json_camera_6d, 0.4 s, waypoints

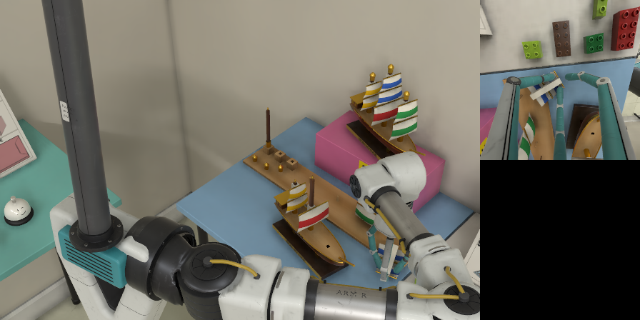R 329 246 1521, 4 75 66, -99 12 -7, 27, tips 0 -20 200, 17 9 199, -17 10 200. Base. Camera 1230, -4 -75 -66
{"arm": {"position": [0.329, 0.246, 1.521], "rotation": [0.131, 0.648, -0.750, -0.990, 0.119, -0.071], "gripper": 0.027, "thumb": [0.000, -0.020, 0.200], "index": [0.017, 0.009, 0.199], "middle": [-0.017, 0.010, 0.200]}, "base": [0.000, 0.000, 0.000]}

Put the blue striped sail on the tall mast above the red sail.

{"arm": {"position": [0.329, 0.251, 1.525], "rotation": [0.132, 0.649, -0.749, -0.990, 0.119, -0.071], "gripper": 0.026, "thumb": [0.000, -0.018, 0.200], "index": [0.016, 0.009, 0.199], "middle": [-0.017, 0.010, 0.200]}, "base": [0.000, 0.000, 0.000]}
